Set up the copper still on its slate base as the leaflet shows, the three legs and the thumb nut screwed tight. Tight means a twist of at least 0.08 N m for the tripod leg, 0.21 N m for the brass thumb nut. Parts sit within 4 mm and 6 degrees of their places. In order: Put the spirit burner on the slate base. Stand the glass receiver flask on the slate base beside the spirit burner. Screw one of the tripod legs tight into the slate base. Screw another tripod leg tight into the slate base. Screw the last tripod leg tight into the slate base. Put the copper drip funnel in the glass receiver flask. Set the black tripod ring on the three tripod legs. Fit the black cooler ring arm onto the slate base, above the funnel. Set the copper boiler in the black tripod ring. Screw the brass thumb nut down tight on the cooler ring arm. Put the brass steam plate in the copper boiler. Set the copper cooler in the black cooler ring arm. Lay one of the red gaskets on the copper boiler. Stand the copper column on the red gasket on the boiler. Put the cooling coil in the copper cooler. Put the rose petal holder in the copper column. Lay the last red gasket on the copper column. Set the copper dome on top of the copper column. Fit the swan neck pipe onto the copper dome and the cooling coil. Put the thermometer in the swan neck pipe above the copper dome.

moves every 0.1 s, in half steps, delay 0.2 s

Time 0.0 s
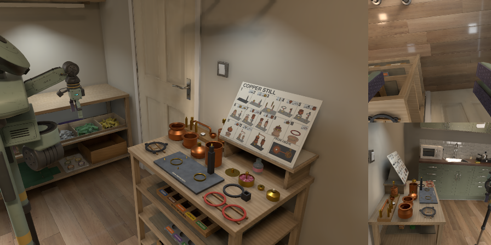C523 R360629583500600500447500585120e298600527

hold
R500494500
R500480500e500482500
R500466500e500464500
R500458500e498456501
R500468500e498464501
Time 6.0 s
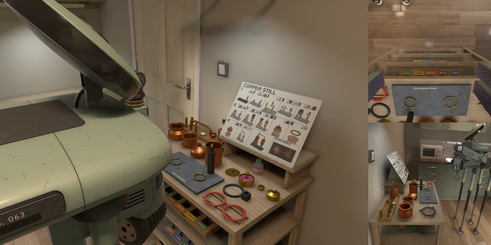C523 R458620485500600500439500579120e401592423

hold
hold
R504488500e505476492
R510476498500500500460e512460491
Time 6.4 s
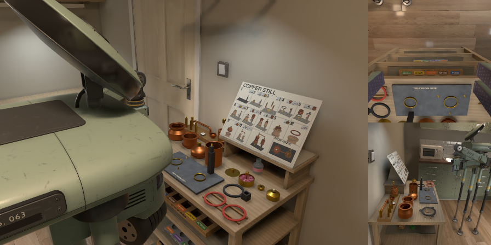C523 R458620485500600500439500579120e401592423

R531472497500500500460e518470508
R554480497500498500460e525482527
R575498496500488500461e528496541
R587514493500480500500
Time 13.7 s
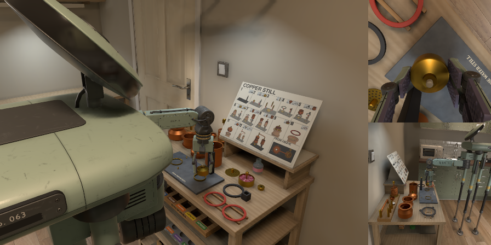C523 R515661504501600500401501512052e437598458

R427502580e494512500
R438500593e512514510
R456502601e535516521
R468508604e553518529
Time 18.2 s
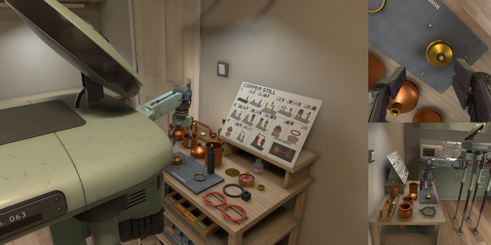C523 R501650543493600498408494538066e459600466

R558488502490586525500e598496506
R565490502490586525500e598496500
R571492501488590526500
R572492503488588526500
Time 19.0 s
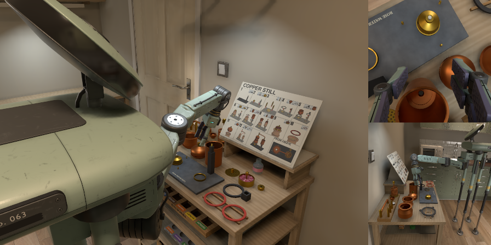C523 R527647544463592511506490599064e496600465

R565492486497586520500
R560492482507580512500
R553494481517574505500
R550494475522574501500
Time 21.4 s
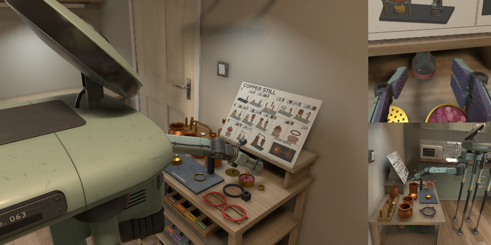C523 R582665517573553543551500414064e452615466

hold
hold
hold
R504504505
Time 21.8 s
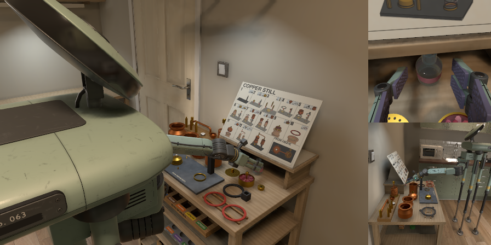C523 R583667520573553544551500414064e454616467

R512510510
R525518516
R535522519
R530520519
R522516513
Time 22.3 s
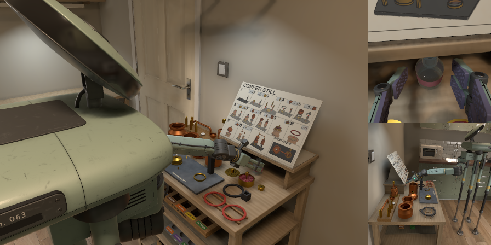C523 R586669522573553544551500414064e459617468

R509508507
R505504502
R503502501
hold
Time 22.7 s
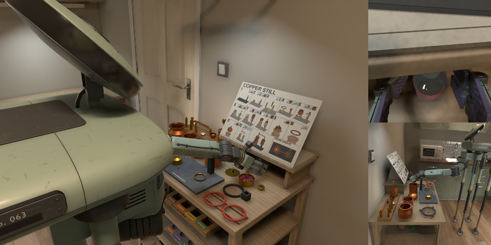C523 R590672525573553544552500414064e463619469

hold
R500498500500500500474
hold
R500500500
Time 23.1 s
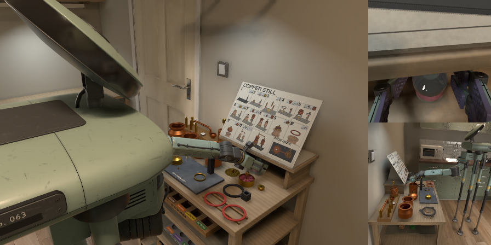C523 R591672525573553544552500414061e463619469

hold
hold
hold
hold
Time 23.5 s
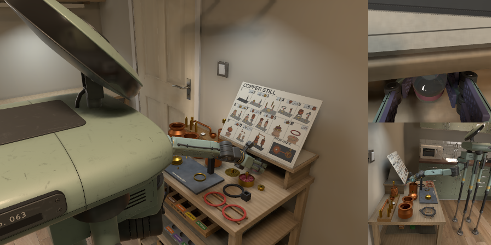C523 R591672525573553544551500414046e463619469

R500500500500500500491
hold
hold
hold
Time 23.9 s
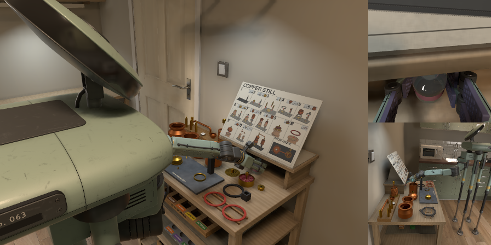C523 R591672525573553544552500414045e463619469

hold
R498496501
R499492496
R498488482
R498488467
R500488453
R501486446
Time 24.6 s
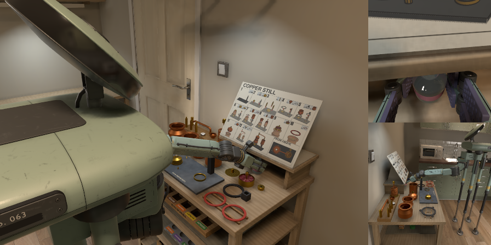C523 R590670521573553544552500414045e461619468

R501486440
R502486442
R502486442
R502488442
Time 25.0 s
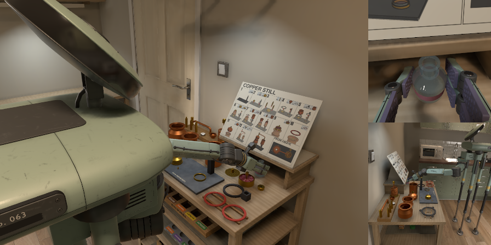C523 R590668511573553544552500414045e458621468

R501486440
R501484444
R496480461
R489478476
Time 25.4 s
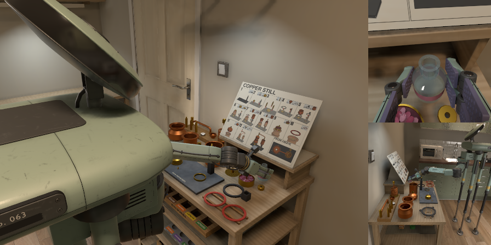C523 R590664497573553544552500414045e456622467

R473482484500494500500
R455488482500486500500
R433492480500474500500e457524488
R413492477500466500500e456528484
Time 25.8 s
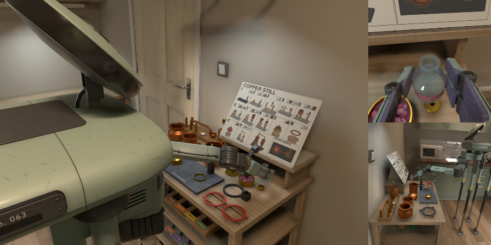C523 R585661493570553547555500417045e452621466

R399492475500460500500e453518483
R395496481500460500500
R390496492500460500500
R394496507500460500500
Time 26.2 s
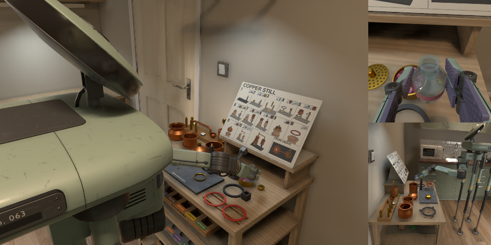C523 R568659488558553562573500432045e441625463

R398496523501460502500
R399496537499458503500
R402496553498458501500
R411498559500460500500
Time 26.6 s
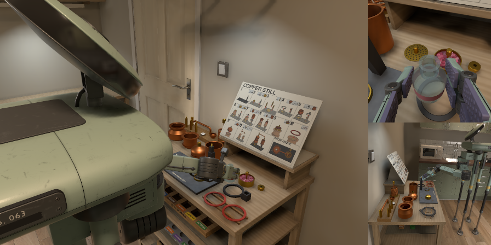C523 R545658490539553576589500454045e431625458

R428502552501462502500
R441508543501464502500
R451520535500476500500
R458530530500490500500
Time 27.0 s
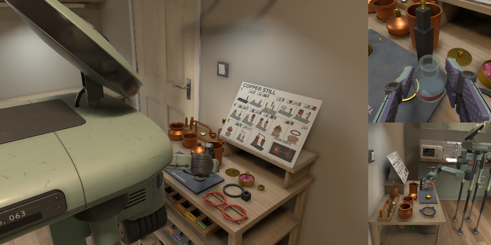C523 R528658501516553583598500481045e428625456

R472534521
R486530509
R496518501
R500504500
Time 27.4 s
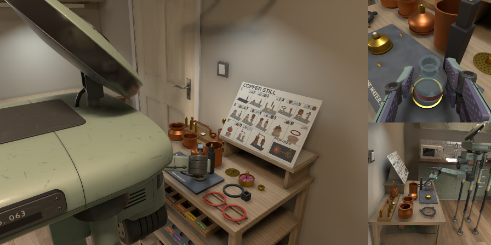C523 R521664507510553584599500488045e424628453

hold
hold
R500502500
R500506500
R500510500
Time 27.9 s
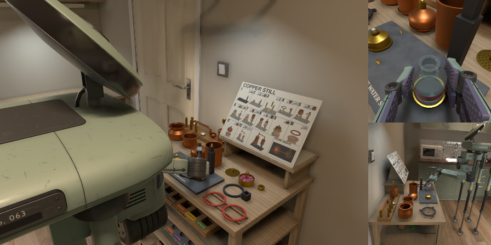C523 R520666507510553584599500488045e424629453

R500512500
R500512500
R500510500
R500510500
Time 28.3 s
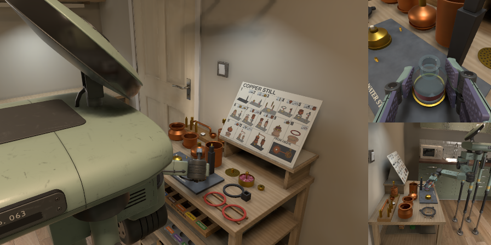C523 R520668507510553584599500488045e424630453

R500510500
hold
R500500500
hold
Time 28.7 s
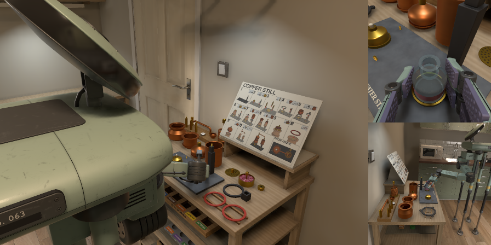C523 R520669507510553584599500488045e424630453

hold
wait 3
R500500500500500500515
hold
hold
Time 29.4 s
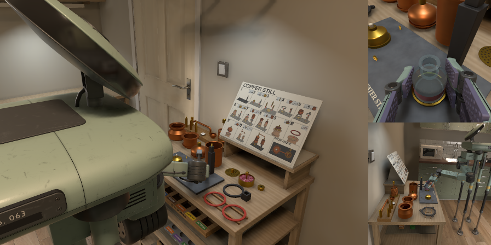C523 R520669507510553584599500488046e424630453

hold
hold
hold
hold
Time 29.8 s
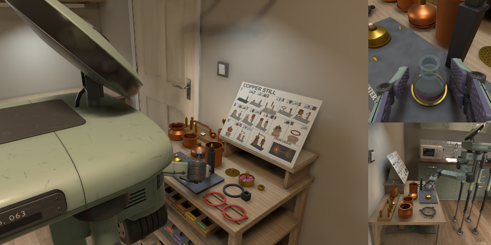C523 R520669507510553584599500488060e424630453

hold
R500488500
R500472500
R499450498
R494438496
R477442483
R456458467
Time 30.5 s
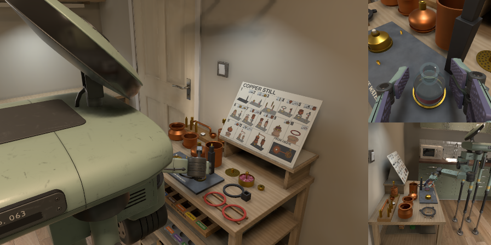C523 R520660506510553584599500488060e423625453

R440476454
R437490451
R452500462
R468502478
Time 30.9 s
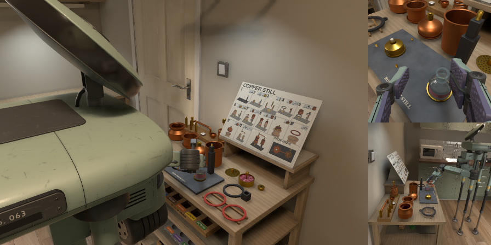C523 R511654499510553584599500488060e412622444

R486502490
hold
hold
hold
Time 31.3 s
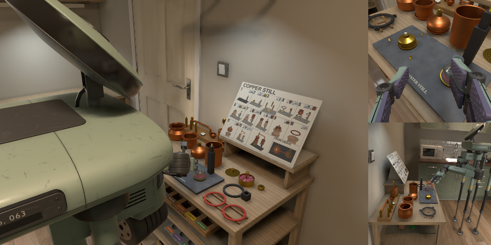C523 R505654495510553584599500488060e408622440

B500502500
B501505500
B502508500
B503511500
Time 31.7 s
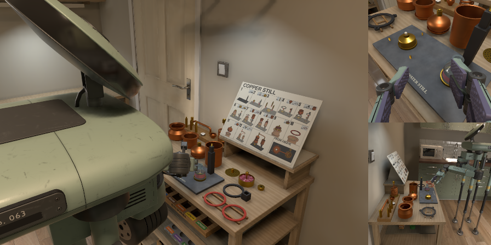C523 R505654495510553584599500488060e408622441

B504515500
B504519500
B505522500
B506525500
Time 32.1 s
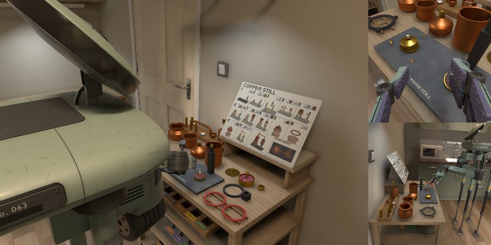C523 R502654501510553584599500488060e406622446

B506527500
B507530500
B507533500
B508536499
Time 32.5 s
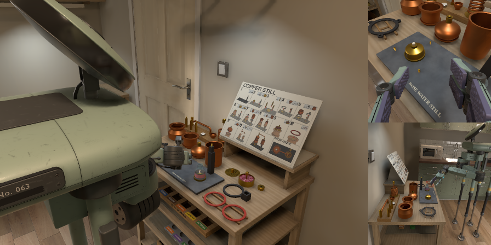C523 R497654512510553584599500488060e401622457

B509538499
B509539500
B509542500
B510542500
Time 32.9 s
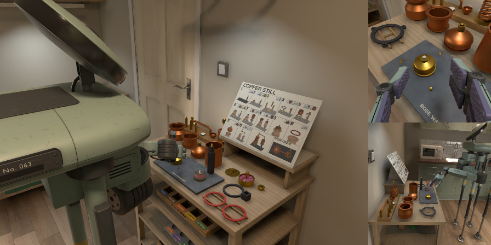C523 R491654526510553584599500488060e394622472

B510543500
B510544500
B511547500
B511546500
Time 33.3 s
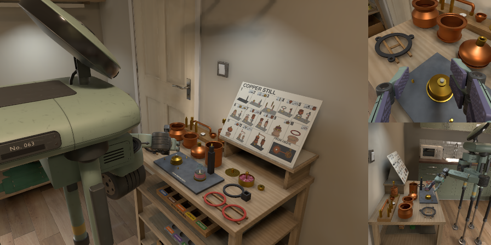C523 R484654541510553584599500488060e386622489

B511546500
B510547499
B510546499
B510545500
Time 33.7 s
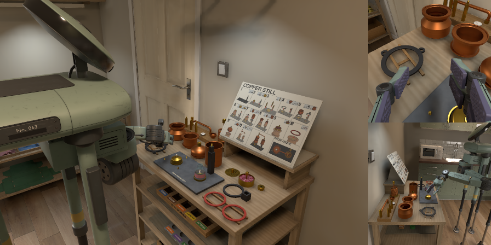C523 R475654559510553584599500488060e378622507

B511545500
B510544500
B510542500
B509541500
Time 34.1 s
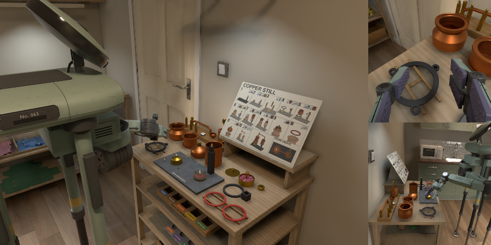C523 R467654577510553584599500488060e370622525

B509539500
B508537500
B508534500
B507532499
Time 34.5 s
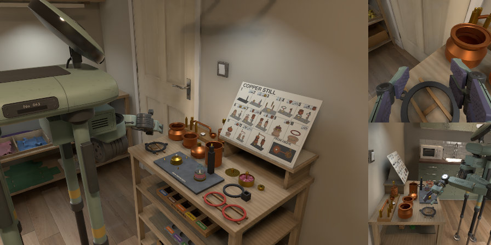C523 R459654595510553584599500488060e362622540

B507529499
B506527500
B506524500
B505521500
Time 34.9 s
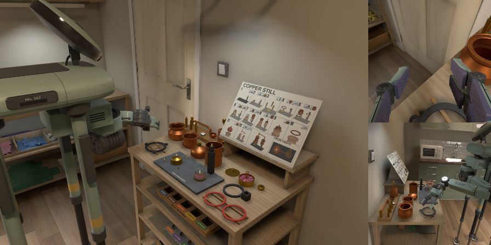C523 R454654607510553584599500488060e357622552

B504517500
B503514500
B502511500
B502508500
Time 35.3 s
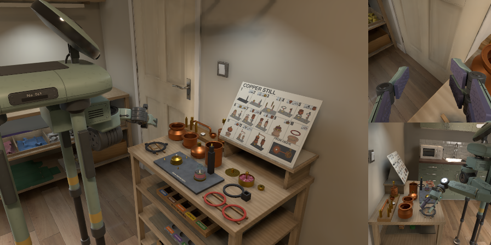C523 R450654614510553584599500488060e354622560

hold
hold
hold
hold
